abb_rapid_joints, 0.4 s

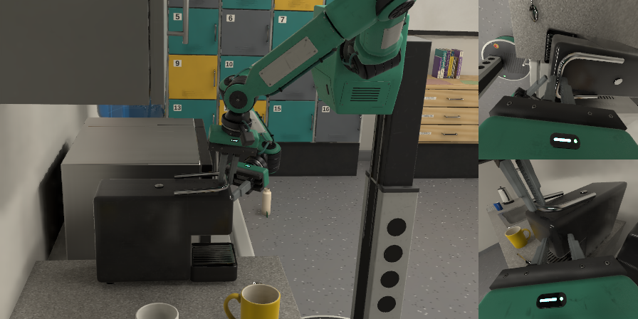R joints 62 -19 -110 74 -21 -49 -80, 474 413 183, 61 76 -21, 78 -63 1, 39. L joints -26 121 -5 113 -65 40 -73, 482 474 249, 13 -15 -98, 99 0 13, 11. Torso joints 865. Camera 608 1751 712, -12 -94 -31, -99 11 4
T_ROB_R: MoveAbsJ [61.9,-19.3,-109.7,74.1,-21.2,-48.7,-80.2], vmax, fine, tool0;
T_ROB_R: g_MoveTo 39.4;
T_ROB_L: MoveAbsJ [-26.4,120.9,-4.6,112.9,-65.5,39.8,-72.9], vmax, fine, tool0;
T_ROB_L: g_MoveTo 10.9;
Set_torso [865.3];

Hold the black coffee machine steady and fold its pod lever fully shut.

T_ROB_R: MoveAbsJ [61.9,-19.6,-109.5,73.2,-21.0,-48.5,-80.2], vmax, fine, tool0;
T_ROB_R: g_MoveTo 38.2;
T_ROB_L: MoveAbsJ [-29.9,121.0,-2.7,111.6,-64.9,40.8,-73.6], vmax, fine, tool0;
T_ROB_L: g_MoveTo 8.3;
